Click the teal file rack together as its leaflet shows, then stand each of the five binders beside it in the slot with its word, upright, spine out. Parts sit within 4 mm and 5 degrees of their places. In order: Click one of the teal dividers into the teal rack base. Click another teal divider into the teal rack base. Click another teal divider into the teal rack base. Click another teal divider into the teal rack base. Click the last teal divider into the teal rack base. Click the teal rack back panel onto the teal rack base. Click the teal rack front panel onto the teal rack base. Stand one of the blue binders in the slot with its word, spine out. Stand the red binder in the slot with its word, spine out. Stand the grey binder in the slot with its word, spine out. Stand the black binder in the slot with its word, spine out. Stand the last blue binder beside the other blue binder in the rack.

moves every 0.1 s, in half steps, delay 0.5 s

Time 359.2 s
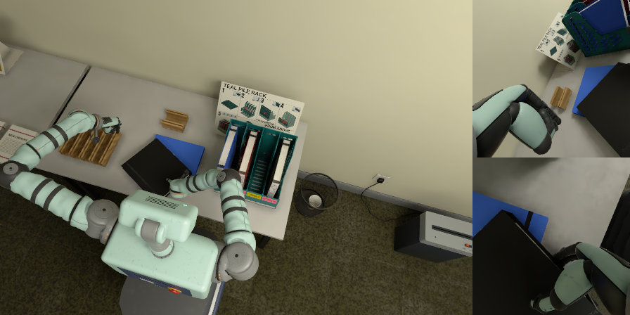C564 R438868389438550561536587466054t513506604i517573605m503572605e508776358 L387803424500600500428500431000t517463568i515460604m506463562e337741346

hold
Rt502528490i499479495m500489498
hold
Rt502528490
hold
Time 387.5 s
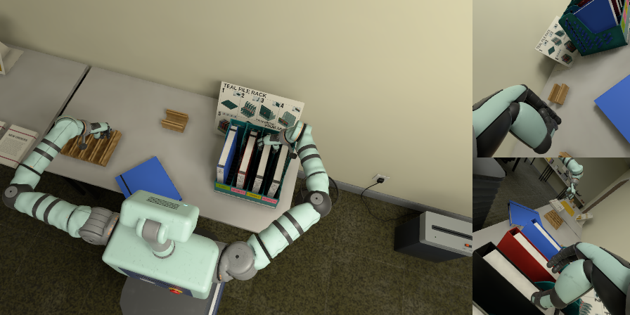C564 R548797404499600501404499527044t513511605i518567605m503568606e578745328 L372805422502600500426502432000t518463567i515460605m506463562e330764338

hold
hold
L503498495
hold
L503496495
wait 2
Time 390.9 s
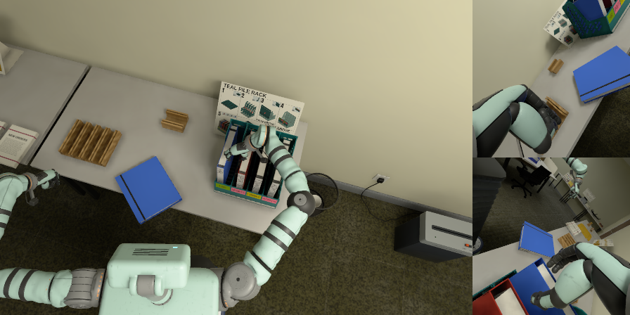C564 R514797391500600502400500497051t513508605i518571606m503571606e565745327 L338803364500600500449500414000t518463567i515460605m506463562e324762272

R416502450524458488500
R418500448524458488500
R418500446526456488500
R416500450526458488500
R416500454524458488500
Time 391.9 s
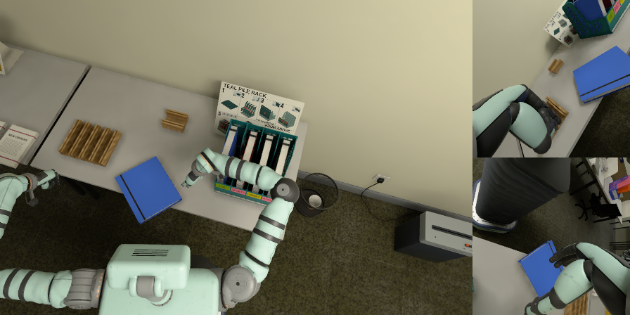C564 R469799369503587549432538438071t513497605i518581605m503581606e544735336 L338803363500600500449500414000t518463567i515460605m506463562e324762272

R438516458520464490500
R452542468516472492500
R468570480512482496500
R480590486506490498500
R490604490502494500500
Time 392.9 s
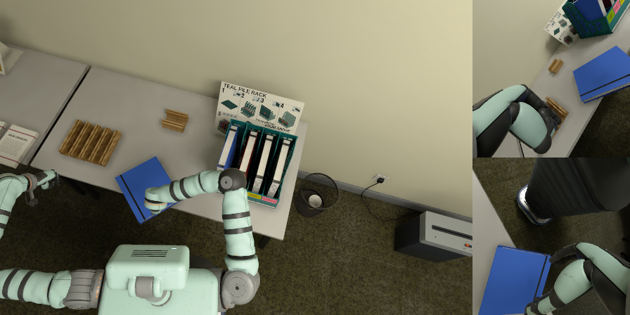C564 R434819352481567572485571431071t513497605i518581605m503581606e506739342 L338803363500600500449500414000t518463567i515460605m506463562e324762272

R500582496514476494500
R504570498520468490500
R508562500524462488500
R508558500524460488500
R508552500522464488500
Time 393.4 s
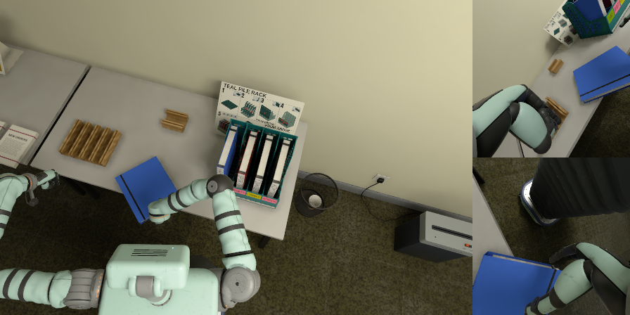C564 R433848350477564573491574433071t513497605i518581605m503581606e497757343 L338803363500600500449500414000t518463567i515460605m506463562e324762272

R508538500516474490500e490536490
R506522498510482494500e500528496
R504510498
R502502498502498500500
hold
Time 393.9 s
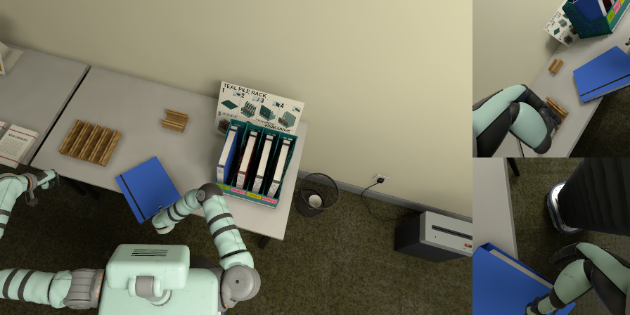C564 R433867351458553574520585451071t513497605i518581605m503581606e489769339 L338803363500600500449500414000t518463567i515460605m506463562e324762272

hold
hold
hold
R504496500
hold
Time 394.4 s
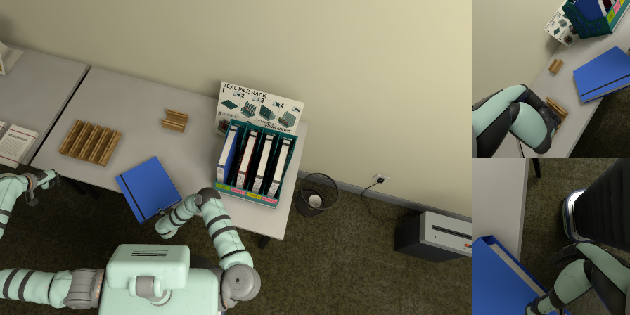C564 R433872351451550572528587459071t513497605i518581605m503581606e489773339 L338803363500600500449500414000t518463567i515460605m506463562e324762272

R504498498
hold
hold
hold
R496508508e504518498
R488518518e510538494
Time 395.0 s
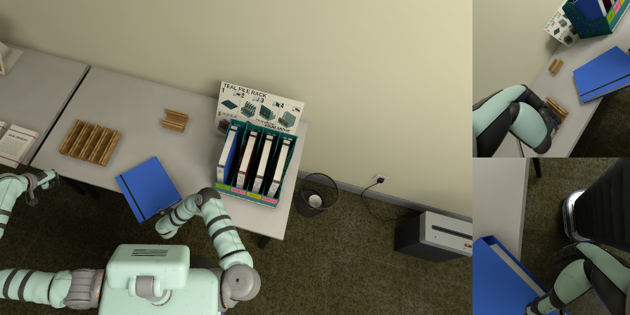C564 R433872351451550572528587459071t513497605i518581605m503581606e489773339 L338803363500600500449500414000t518463567i515460605m506463562e324762272

R480518528500502500500e510546492
R474512536t500502500i500496501m500498500e508546490
R474506542t500507500i500494501m500492500e504540490
R478498542500500500500t500511500i500494500m500489500e502530490
R484496530m500495500e500522490
R492494516t499503500i500497500m500496500e500514494
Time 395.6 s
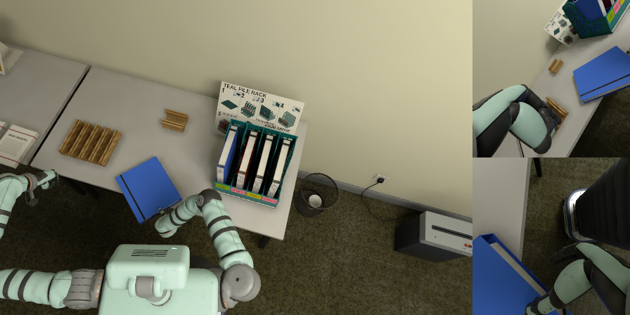C564 R432874353452550572528587459071t513497605i518581605m503581606e491777338 L338803363500600500449500414000t518463567i515460605m506463562e324762272

R498494504t500498500i500499500m500499500
R500496500t500506499i500494500m500496499
Rt501518498i500487500m500493499
Rt501521497i500486499m500493499
Rt501522496i499484498m500493499
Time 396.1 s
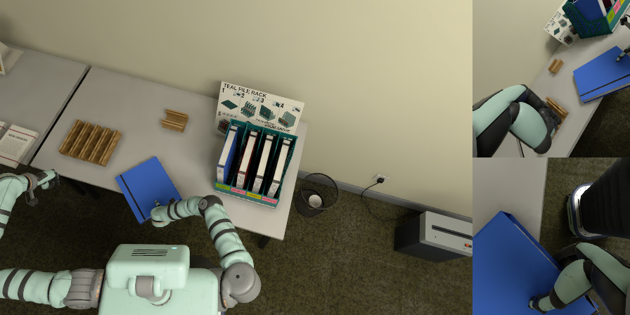C564 R425876364453551572528586458054t513507605i518574605m503572606e492786336 L338803363500600500449500414000t518463567i515460605m506463562e324762272

Rt501521494i499484497m500494498
Rt502524493i499482497m500493499
Rt503528490i500479495m500488497
Ri500480496
Rt503529490i500482496m500490498
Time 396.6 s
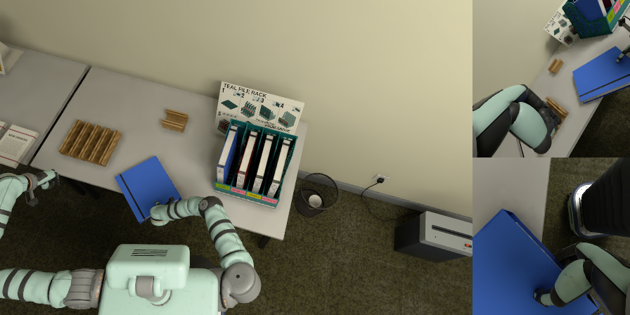C564 R425876365452550572528587459036t513517604i518567605m504565605e492787335 L338803363500600500449500414000t518463567i515460605m506463562e324762272

hold
hold
hold
R504486496
R504474494e510490508
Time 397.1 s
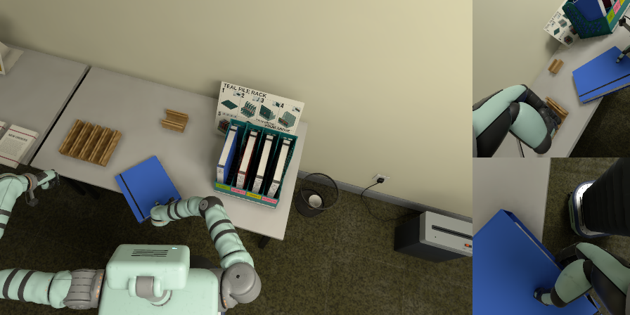C564 R425876365452549573527587459032t513517604i518562604m503561605e492787335 L338803363500600500449500414000t518463567i515460605m506463562e324762272

R504456492e518482512
R506440488
R508428486
R510420486
R508418486496500498500t502526490m501490496
R508420486492502496500
R508422488486506492500
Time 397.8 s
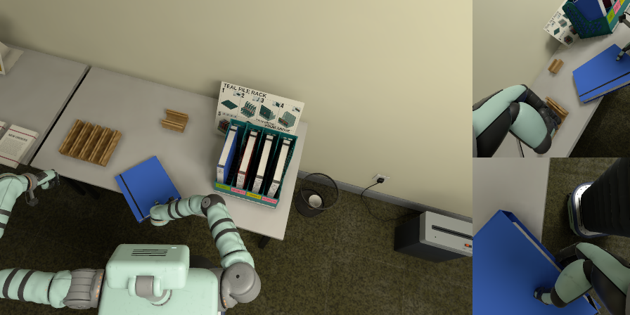C564 R425871364452550573528587459030t513518604i518561604m503561605e494784337 L338803364501600500449500414000t518463567i515460605m506463562e324762272

R508426490478508488500
R508428490474510486500
R508428488472510484500
R508432486470510482500
R506434486470512484500
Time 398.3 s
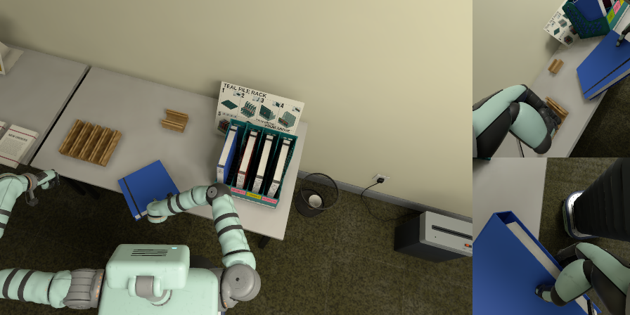C564 R427849360455555570530584454027t514521604i518560604m504561604e499765343 L338803364501600500449500414000t518463567i515460605m506463562e324762272

R504434488470514486500
R504432488470514486500
R504430490472516488500
R504428492472520490500
R506426492472522492500
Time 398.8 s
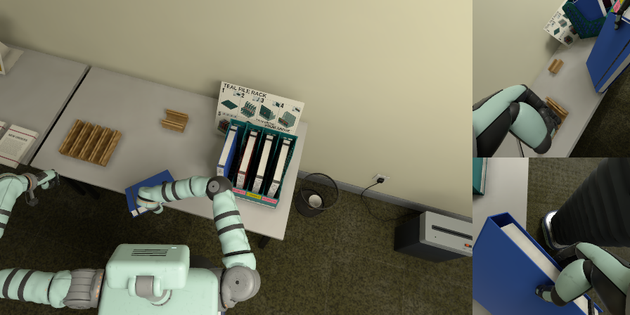C564 R430832356471578555536563431026t513521604i518560604m504561604e498753343 L338803364500600500449500414000t518463567i515460605m506463562e324762272

R508426492474522492500
R506428496478524494500
R502432500482528496500
R498438504488532500500
R494444508494534502500
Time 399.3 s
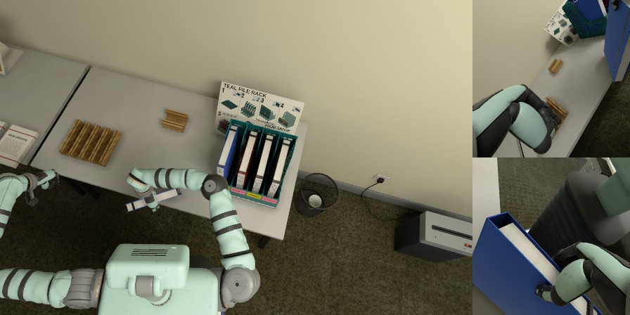C564 R431814353488594533529535411026t513521604i518560604m504560604e495746341 L338803364500600500449500414000t518463567i515460605m506463562e324762272

R494448510496536502500
R494448510498536502500
R494446510498536502500
R494444510496538504500
R494444510498538504500
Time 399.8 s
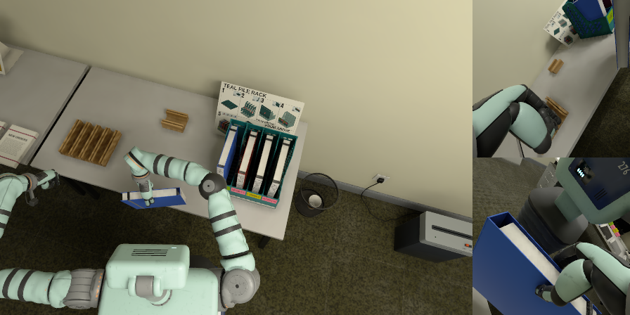C564 R431797353497599517505517402026t513521604i518560604m504560604e494741339 L338803364500600500449500414000t518463567i515460605m506463562e324762272

R494444510498536504500
R494446512496536504500
R494448512496536504500
R494448510498536502500
R494446510498536502500
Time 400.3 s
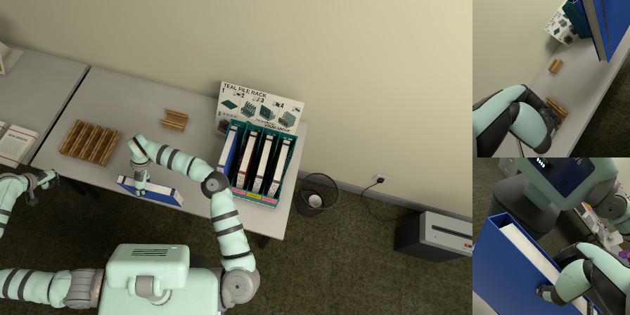C564 R429783357501599513470513406026t513521604i518560604m504560604e497737339 L338803364501600500449500414000t518463567i515460605m506463562e324762272

R494444510496536504500
R492444510496536504500
R494446512498536504500
R494448512498536504500
R494446512496536502500
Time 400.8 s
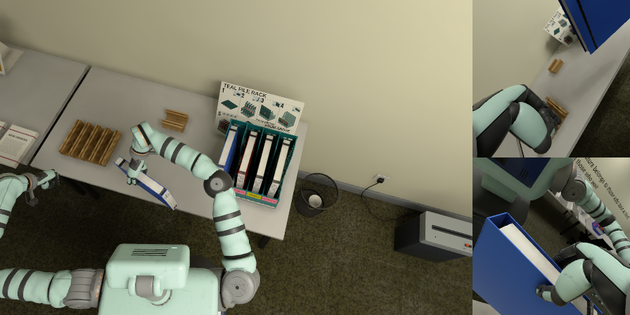C564 R426770361503599510439509421026t513521604i518560604m504561604e498732338 L338803364500600500449500414000t518463567i515460605m506463562e324762272

R496444512496538502500
R496444508498538504500
R496446508498536504500
R498446506498532504500
R498448504498530502500
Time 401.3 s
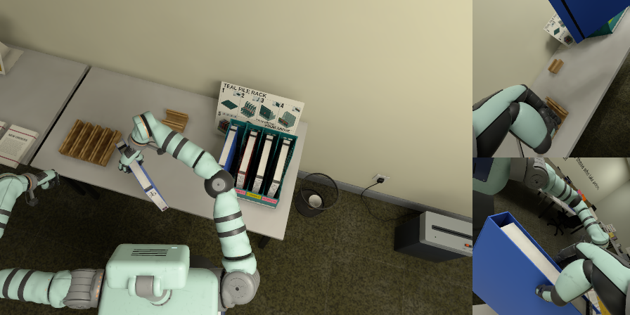C564 R424756365502600505415504447026t513521604i518560604m504561604e498727336 L338803364500600500449500414000t518463567i515460605m506463562e324762272

R498460502498524502500
R498474500500514502500
R500484498500506502500
R504492496500502500500
hold
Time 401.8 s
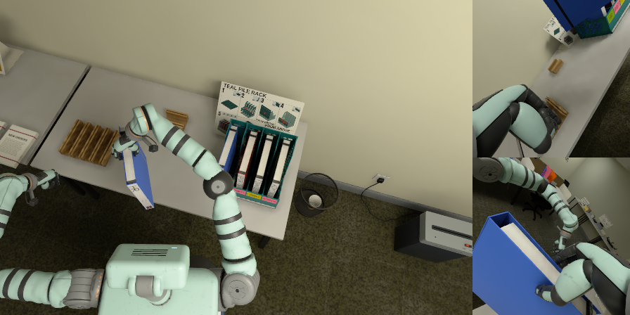C564 R422742369501600501402501479026t513522604i518560605m504561604e498720332 L338803363500600500449500414000t518463567i515460605m506463562e324762272

hold
hold
hold
R504496494
R504496492
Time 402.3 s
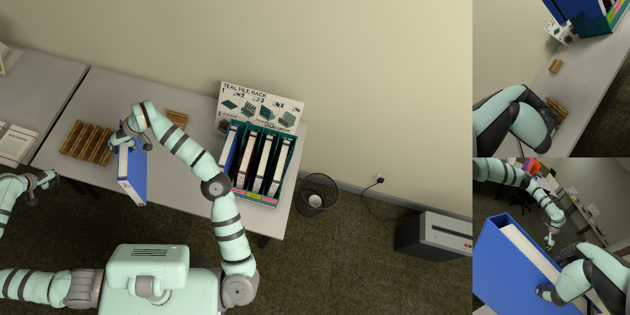C564 R421738370500600500401500488026t513522604i518560605m504561604e497719331 L338803364501600500449500414000t518463567i515460605m506463562e324762272

hold
hold
R520496498500502500500
R538496502500504500500
R564494510500508502500
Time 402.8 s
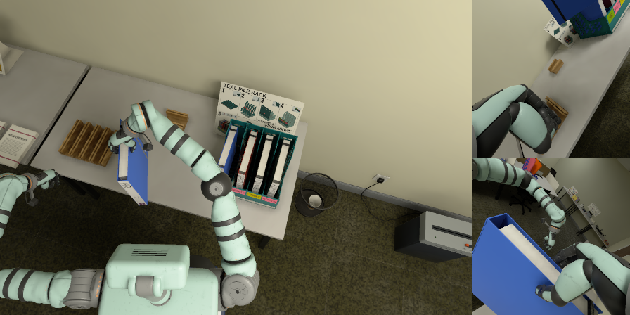C564 R421738369500600500401500488026t513522604i518560605m504561604e498719332 L338803364500600500449500414000t518463567i515460605m506463562e324762272

R586494512500510502500
R602496513500512500500
R610496513500514500500
R612494515500514500500
R610490517500512500500
